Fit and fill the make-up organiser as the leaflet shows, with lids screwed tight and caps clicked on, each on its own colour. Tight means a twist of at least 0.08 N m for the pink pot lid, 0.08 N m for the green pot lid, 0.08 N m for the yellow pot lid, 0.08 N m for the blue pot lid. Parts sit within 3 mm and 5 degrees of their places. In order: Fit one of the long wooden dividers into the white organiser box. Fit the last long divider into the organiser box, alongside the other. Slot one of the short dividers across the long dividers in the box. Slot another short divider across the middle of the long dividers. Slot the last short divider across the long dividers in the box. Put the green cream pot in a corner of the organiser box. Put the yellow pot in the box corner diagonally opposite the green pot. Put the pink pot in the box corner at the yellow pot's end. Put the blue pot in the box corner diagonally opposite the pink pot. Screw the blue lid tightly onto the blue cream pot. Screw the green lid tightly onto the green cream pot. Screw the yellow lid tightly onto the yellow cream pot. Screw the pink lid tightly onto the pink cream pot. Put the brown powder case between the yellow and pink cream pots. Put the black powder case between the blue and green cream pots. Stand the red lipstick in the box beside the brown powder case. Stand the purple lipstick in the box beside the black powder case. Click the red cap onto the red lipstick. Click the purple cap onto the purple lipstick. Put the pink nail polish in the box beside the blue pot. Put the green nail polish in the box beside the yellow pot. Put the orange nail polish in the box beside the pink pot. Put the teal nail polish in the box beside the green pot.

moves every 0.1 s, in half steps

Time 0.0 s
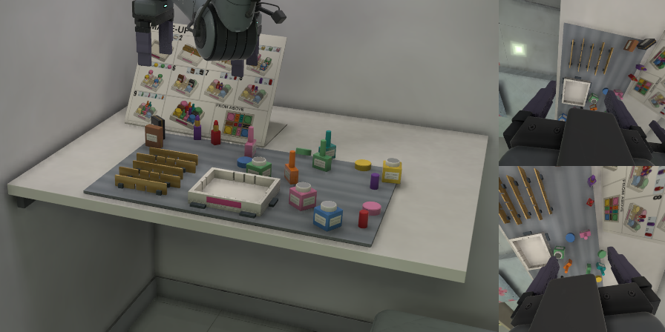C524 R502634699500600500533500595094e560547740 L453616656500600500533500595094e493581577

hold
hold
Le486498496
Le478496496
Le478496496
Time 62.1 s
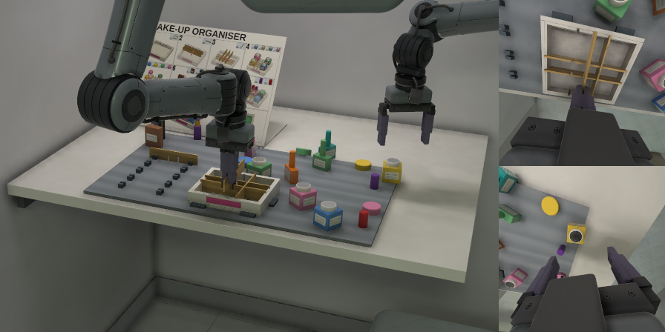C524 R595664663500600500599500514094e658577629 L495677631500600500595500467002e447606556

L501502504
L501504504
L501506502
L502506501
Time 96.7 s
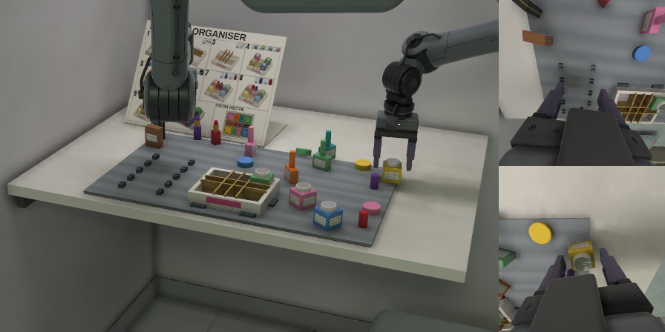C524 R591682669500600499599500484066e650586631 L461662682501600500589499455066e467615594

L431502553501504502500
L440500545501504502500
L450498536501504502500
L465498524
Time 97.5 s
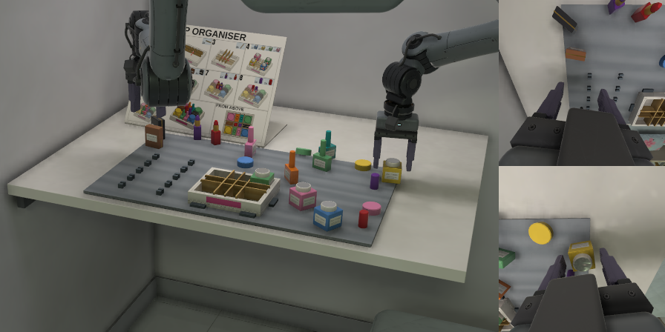C524 R591683669500600499599500484066e650586631 L443662696500600499587499451066e464613608

hold
R500502500500502500500
hold
R500502500500502500500
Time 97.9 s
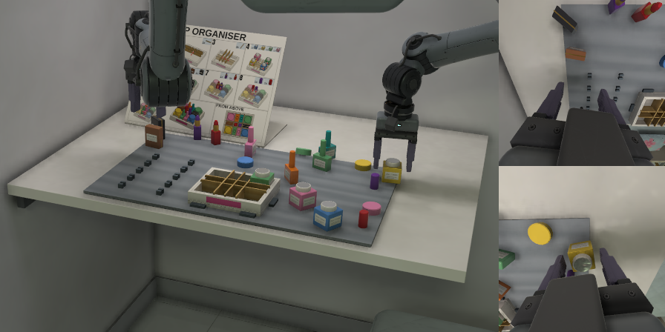C524 R591683669500600499599500483066e650586630 L443662696500600500587500451066e464613608

R500502500
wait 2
R500500500500500500460
R500500500500500500460
R500500500500500500460
hold
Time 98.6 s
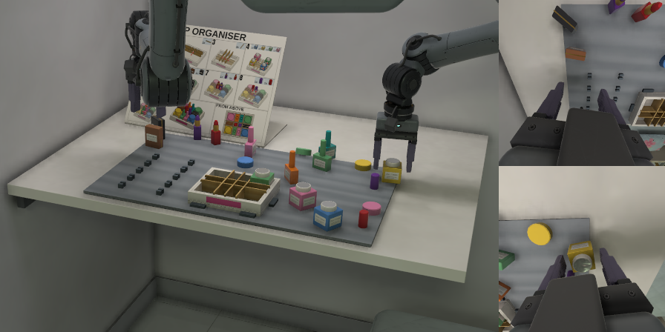C524 R591683669500600499598500483064e650586630 L443662696500600500587500451066e464613608

R500500500500500500460
R500500500500500500460
R500500500500500500490
R500500500500500500490
R500500500500500500490
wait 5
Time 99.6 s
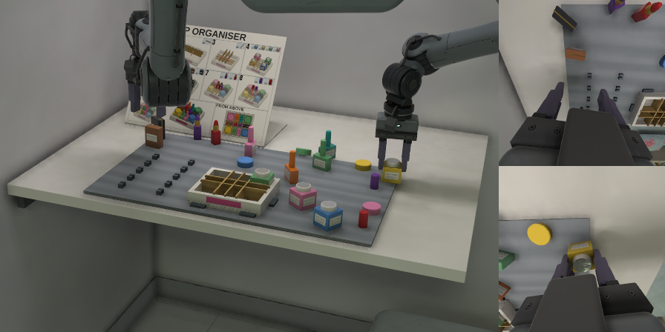C524 R591683669500600499598500483044e650586630 L443662696500600500587500451066e464613608

R500490500
R500478500
R502462499
R500446500
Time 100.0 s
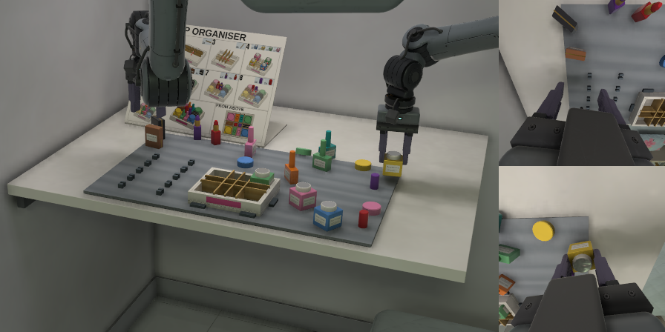C524 R591677668500600499598500483044e651585631 L443662696500600499587500451066e464613608

R498428501e515474519
R491418498500498500500e516462535
R468428490500488500500e501470549
R443448482498480501500e479490559
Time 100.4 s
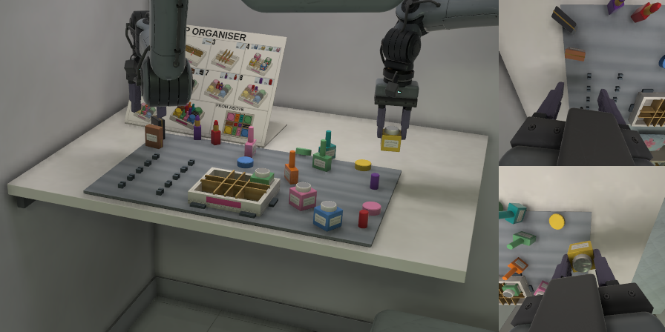C524 R587661667500600500599500488044e654578638 L444662696500600500587500451066e464613608

R425472476498472501500e459502571
R417490474500468500500e444504579
R414498473500468500500e433502582
R412500474500468500500e423498583
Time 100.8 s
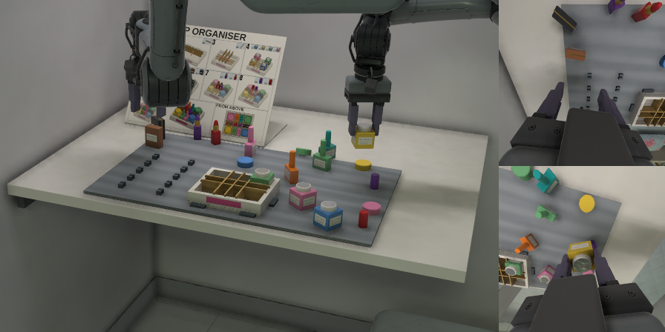C524 R569659661500600500599500512044e642579654 L443662696500600499587500451066e464614608

R412500474500468500500e413496579
R412498472498468501500e405492577
R411500470498468501500e397486573
R414500471500468500500e390478569
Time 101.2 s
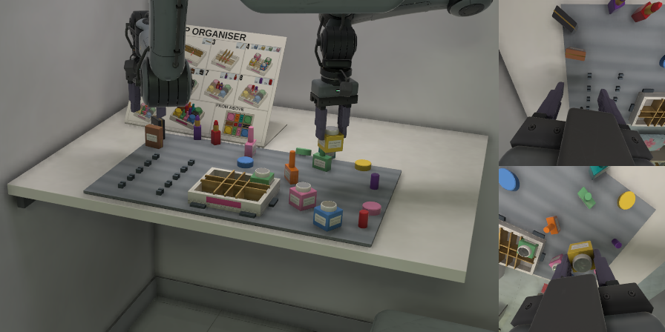C524 R549659655500600500593500536044e622577671 L443662696500600499587500451066e464614608

R414498471500468500500e384468562
R414498473500468500500e378462553
R412500474500468500500e373456542
R412500474500468500500e378464524
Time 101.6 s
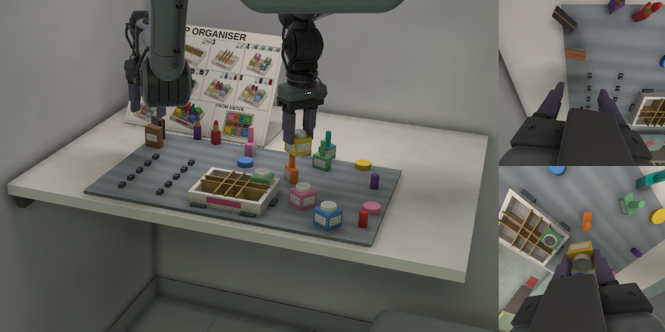C524 R530659649500600500582499557044e595569682 L443662696500600499587500451066e464614608

R412498472500468500500e385470510
R416498473500468500500e390474500
R414498473500468500500
R414498473498468501500
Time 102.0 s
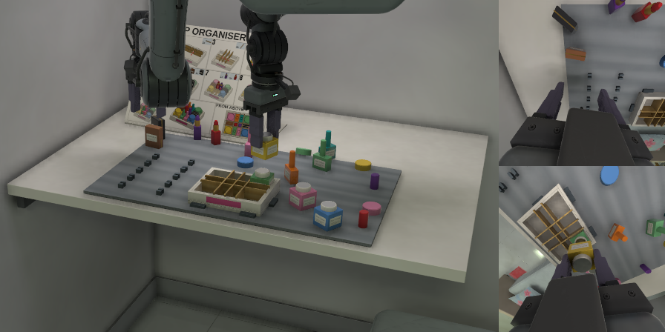C524 R511659643501600500565500576044e570564682 L443662696500600499587500451066e464614608

R414498473498468501500e416496473
R416500473500468500500
R414500473501468502500
R414500473501468502500 L500500500
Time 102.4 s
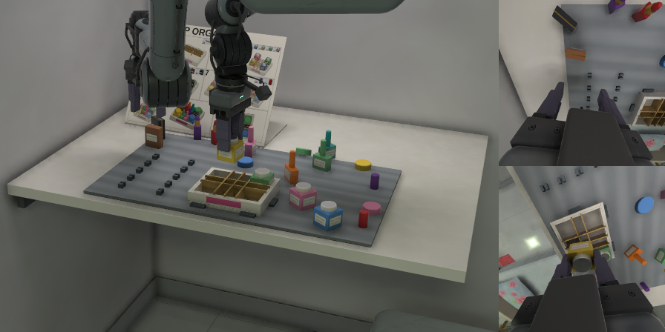C524 R495659638500600500548500588044e552564675 L443662696500600499587500451066e464614608

R428514478500472500500
R446530483500480500500
R471540491501490502500
R491542498e501534479
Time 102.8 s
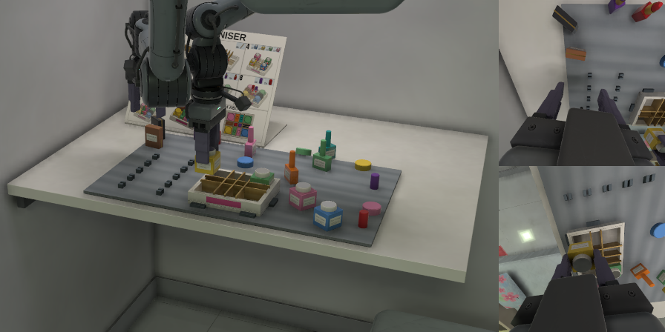C524 R482666634500600500533500594044e541566667 L443662696500600499587500451066e464614608

R501532502e513536486
R502520501
R502510501
hold
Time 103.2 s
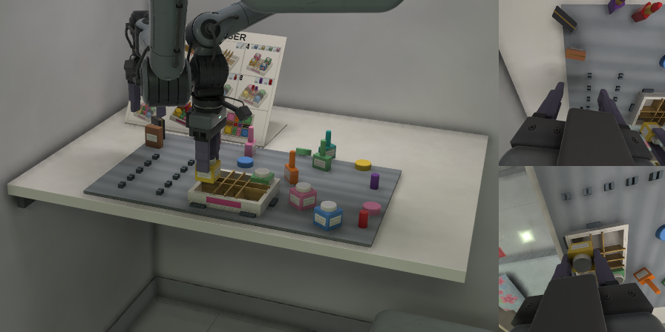C524 R483670634500600500533500594044e543571665 L443662696500600499587500451066e464613608

R500500500
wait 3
R500500500
R500502500
R500504500
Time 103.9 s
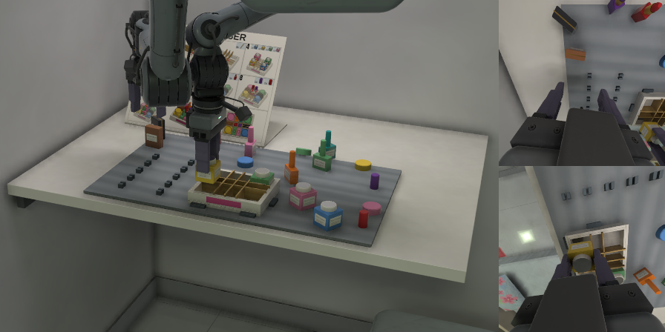C524 R483670634500600500533500594044e543571665 L443662696500600500587500451066e464613608

R502506499e505514495
R502508499500498500500
R501510498e506518492
R500510500
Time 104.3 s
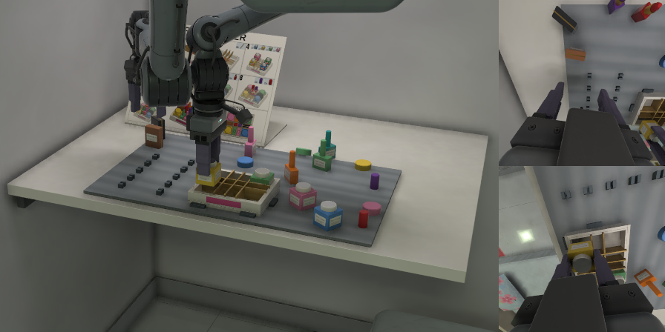C524 R483672634500600500533500595044e544574663 L443662696500600500587500451066e464613608

R500510500
R500510500
R500510500
R500510500
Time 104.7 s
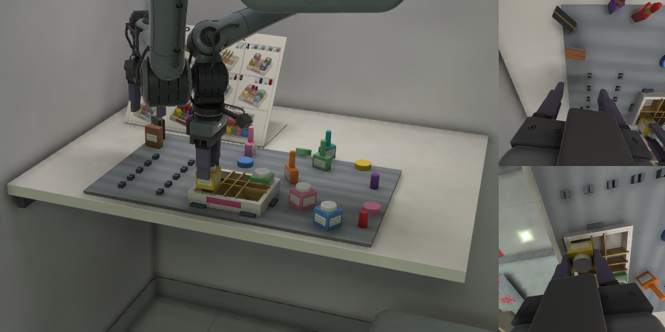C524 R483675634500600500533500595044e544575663 L443662696500600499587500451066e464613608

R500510500e504516493
R500510500
R500510500e508518492
R500510500
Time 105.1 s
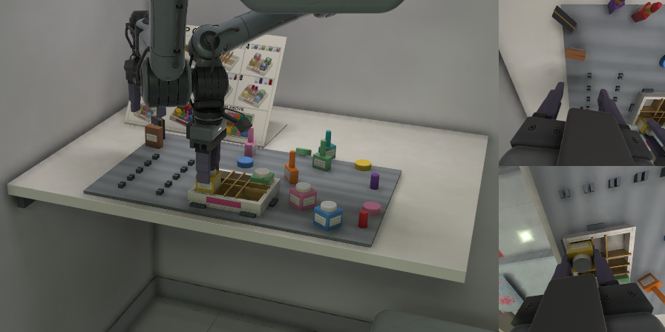C524 R483677634500600500532500595044e545578661 L443662696500600499587500451066e464614608

R500510500
R500510500
R500510500
R500510500
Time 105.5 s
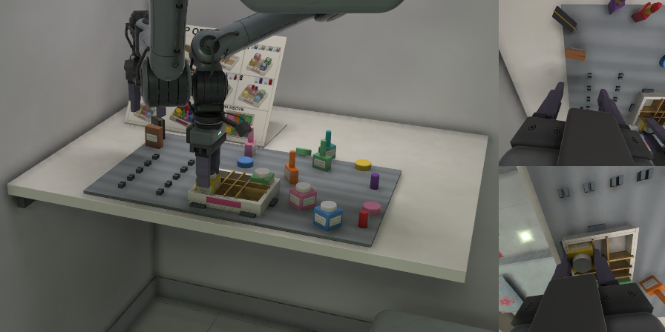C524 R483679634500600500532500595044e546580660 L443662696500600500587500451066e464614608

R500508500e504510493
R500508500
R500508500e506514492
R500506500
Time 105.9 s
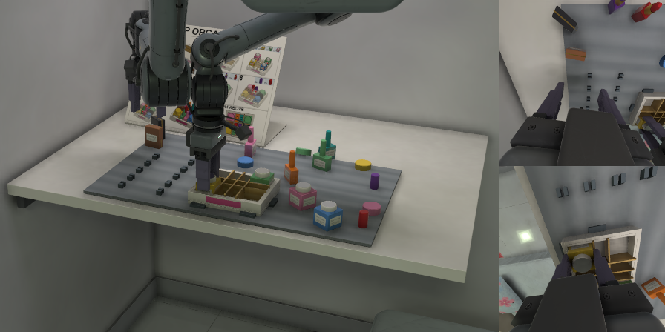C524 R483681634500600500533500595044e547582658 L443662696500600499587500451066e464613608

R500504500
R500500500
hold
hold
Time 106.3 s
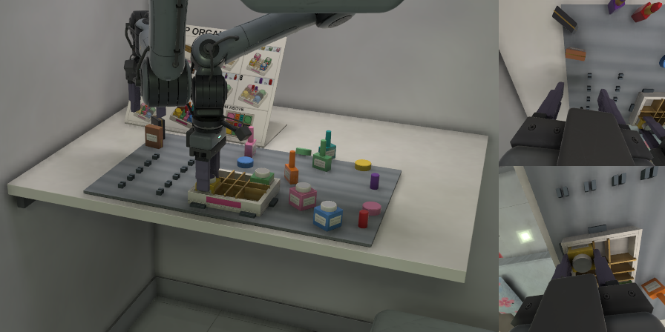C524 R483681634500600500532500595044e547583658 L443662696500600500587500451066e464613608

hold
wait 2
R500500500500500500523
hold
hold
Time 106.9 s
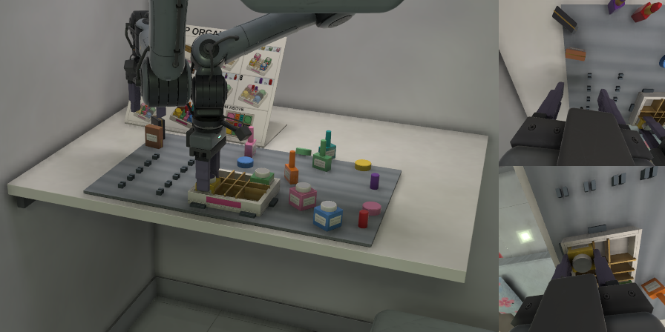C524 R483681634500600500532500595044e547582658 L443662696500600500587500451066e464613608

hold
hold
hold
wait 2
R500498500
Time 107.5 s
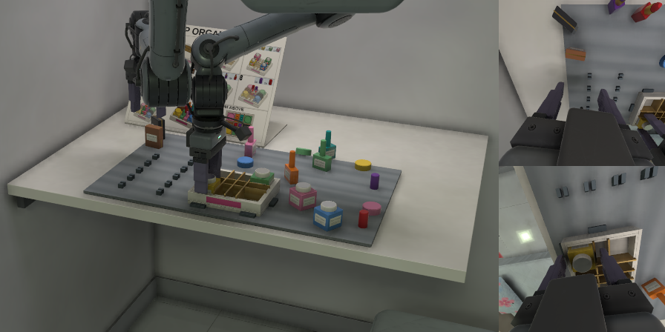C524 R483681634500600500532500595067e547583658 L443662696500600500587500451066e464613608

R500494500
R500490500
R500486500
R500490500
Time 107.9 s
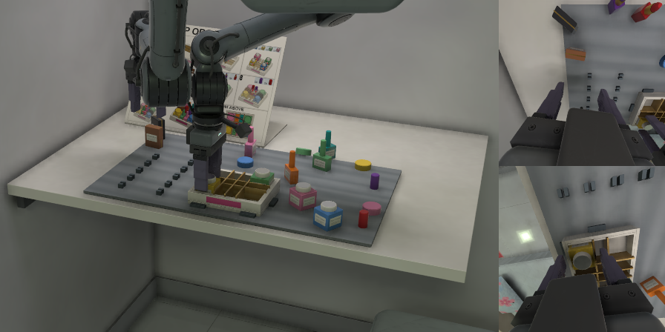C524 R483680634500600500532500595067e547582659 L443662696500600500587500451066e464613608

R500494500
hold
hold
hold
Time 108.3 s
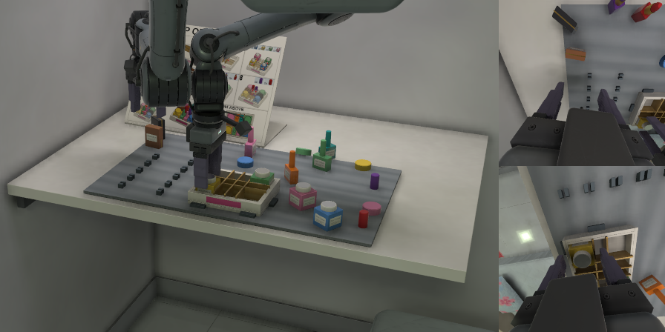C524 R483678634500600500532500595067e547582659 L443662696500600500587500451066e464613608

Re505510495
Re516528483
Re522540475
Re523544471
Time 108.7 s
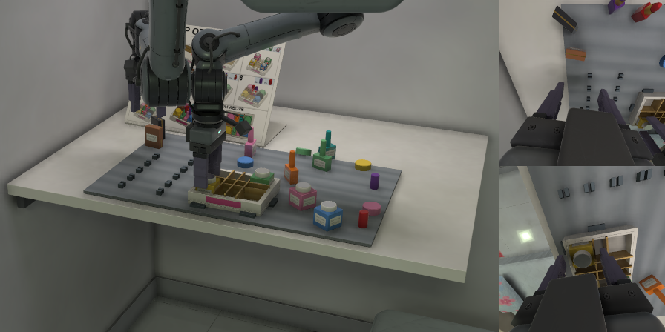C524 R483678634500600500533500595067e550587656 L443662696500600499587500451066e464613608

R500500500e522542467
Re522540465
Re519536464
hold
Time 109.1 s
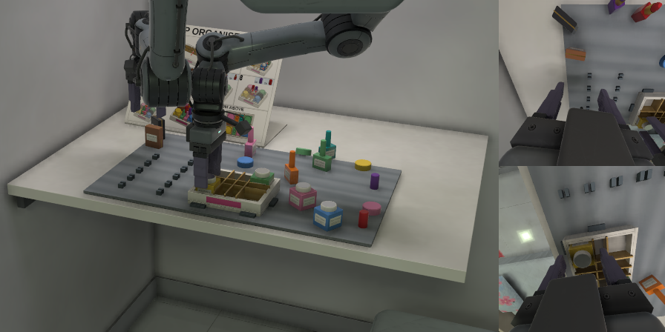C524 R483678634500600500533500595067e555595649 L443662696500600499587500451066e464614608

hold
hold
hold
hold
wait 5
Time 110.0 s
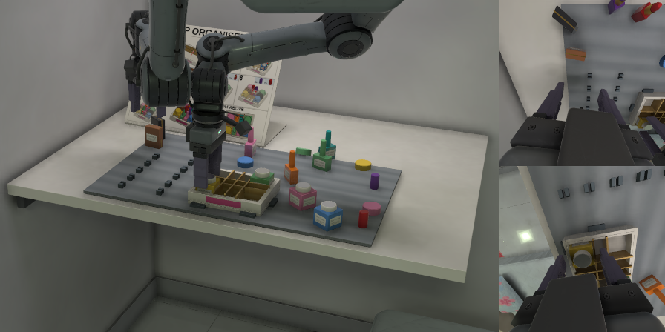C524 R483678634500600500532500595067e555596648 L443662696500600499587500451066e464613608

R500492500
R502484499
R502470501500502500500
R511462501500506500500e496476532
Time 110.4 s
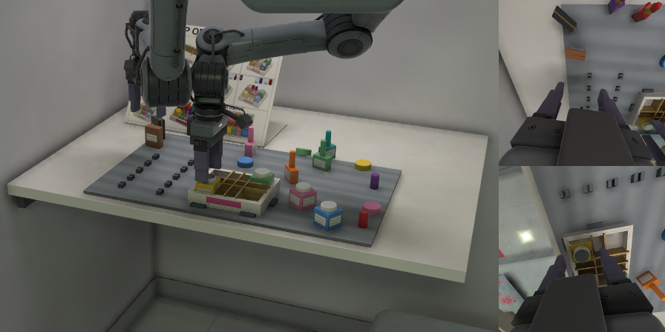C524 R483673634500600500534500594067e555596649 L443662696500600499587500451066e464613608

R537472499500514500500e512468555
R564488498499522498500e537478554
R579498494499524498500e551488544
R579502494500526500500e554488541
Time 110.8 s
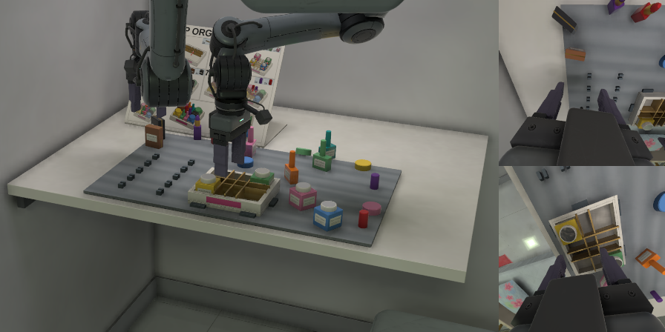C524 R495671633500600501546499589067e562591660 L443662696500600500587500451066e464613608

R575502495498526501500e553482542
R575502495498526499500e548478541
R575502495499526498500e543474538
R575502495500526500500e551484528
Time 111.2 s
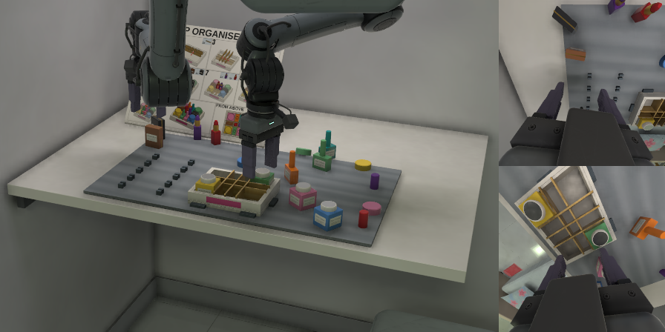C524 R511671632500600500563500578067e573586669 L443662696500600500587500451066e464613608

R575502495498526501500
R577504494498526499500
R575504495499524498500
R569508494500524500500e565502502
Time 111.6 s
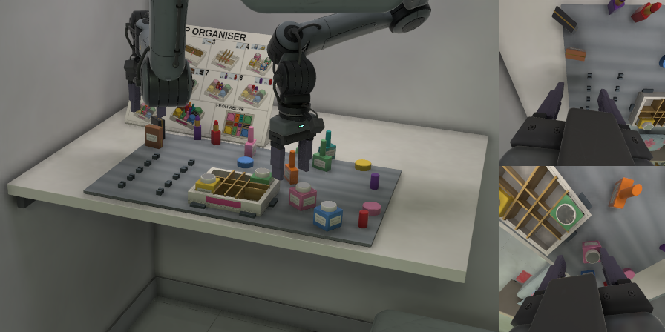C524 R530672631500600500578500562067e588587671 L443662696500600500587500451066e464613608

R550526495500518500500
R529542499500510500500
R510544499500504500500
R502540501
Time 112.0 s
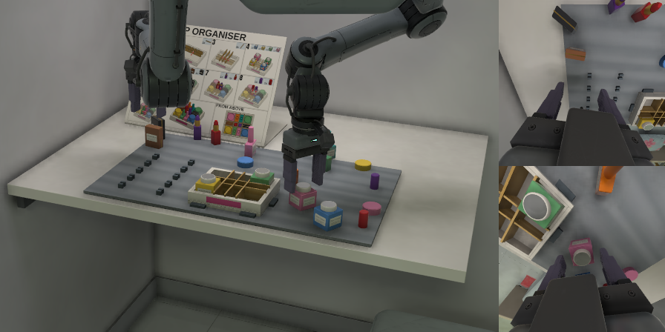C524 R535680630500600500583500556067e597589669 L443662696500600500587500451066e464614608

R500528500
R500516500
R500508500
hold
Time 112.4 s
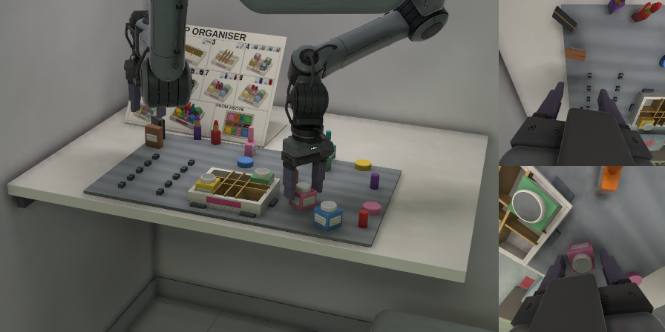C524 R536683631500600500583500557067e597590667 L443662696500600500587500451066e464614608

R500500500
hold
R500500500500500500460
R500500500500500500460
R500500500500500500460
R500500500500500500460
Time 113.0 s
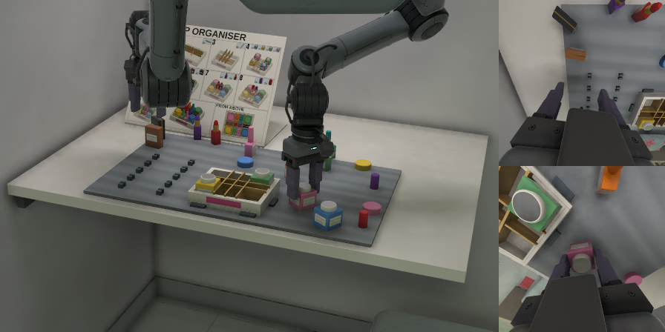C524 R536683631500600500582500557044e597590667 L443662696500600500587500451066e464614608

R500500500500500500460
R500500500500500500490
R500500500500500500490
R500500500500500500490
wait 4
R500492500
R500480500
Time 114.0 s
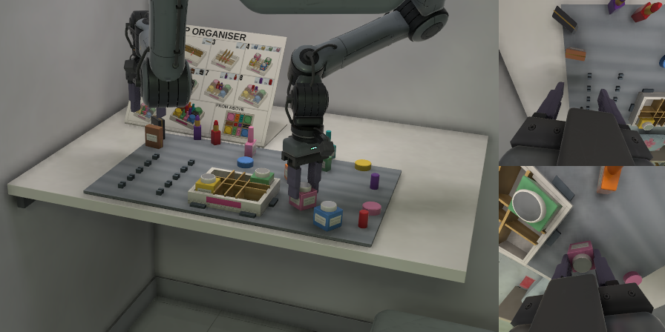C524 R536683630500600500583500557043e597590667 L443662696500600499587500451066e464614608

R501466502
R501452502e491484513
R498436501e479472524
R492430502500498500500e461454539
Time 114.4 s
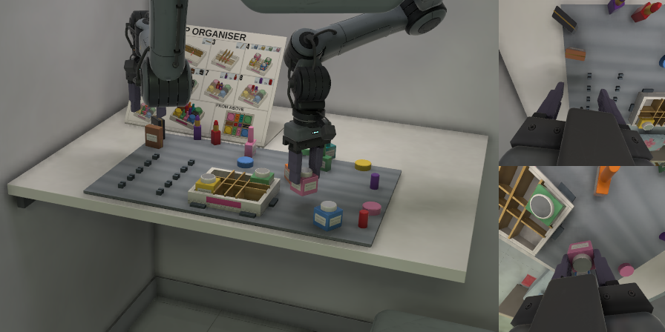C524 R536672630500600500583500557043e596586671 L443662696500600499587500451066e464613608

R472446512499490498500e436442546
R448468524499480498500e418438542
R430486531499474498500e417444530
R428496534500470500500
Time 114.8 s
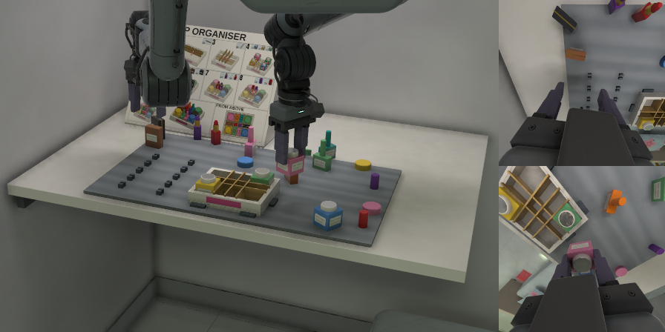C524 R526664635501600500574500567043e580574679 L443662696500600499587500451066e464613608

R426498534500470500500
R426500534500472500500
R424498535500472500500e445480496
R427498536501472502500
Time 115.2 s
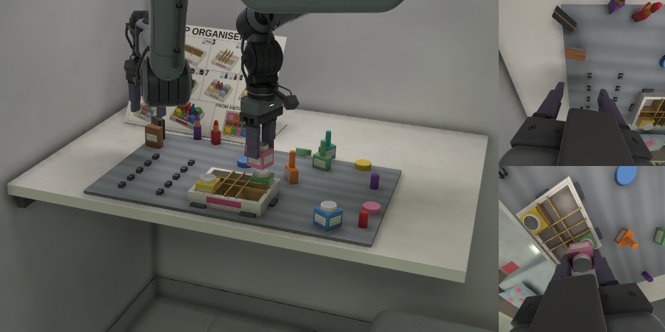C524 R509664642501600500558500582043e568570678 L443662696500600499587500451066e464613608

R429498535501472502500
R430500533500472500500
R432502532500474500500
R441506528500476500500
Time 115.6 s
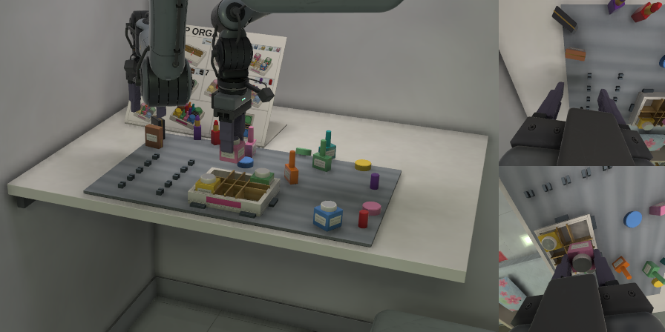C524 R494665650501600500539500592043e556567676 L443662696500600499587500451066e464613608

R465520517500486500500
R486532508501494502500
R497530503
R500520500
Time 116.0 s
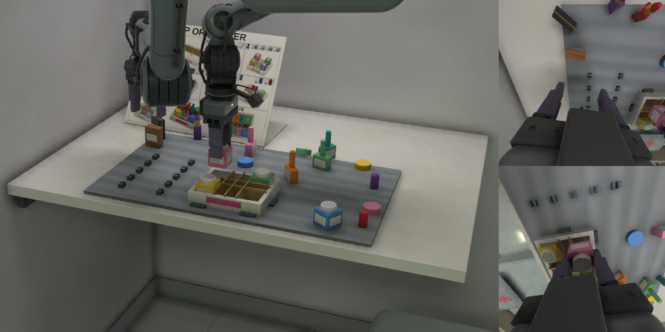C524 R489670652500600500533500595043e552568673 L443662696500600499587500451066e464613608

hold
hold
hold
R500500500
R500502500
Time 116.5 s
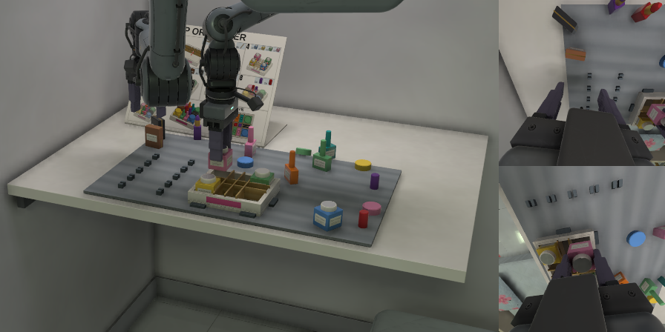C524 R489671652500600500533500594043e552569672 L443662696500600500587500451066e464613608

hold
R499504498
R499506498500502500500
R499508498
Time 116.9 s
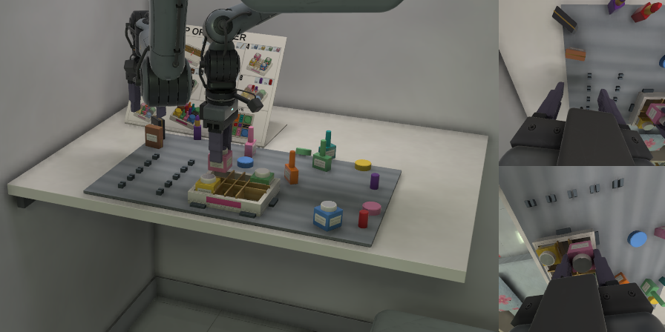C524 R489672652500600500533500594043e552569672 L443662696500600500587500451066e464613608

R500508500
R502510499
R502510499
R500510500
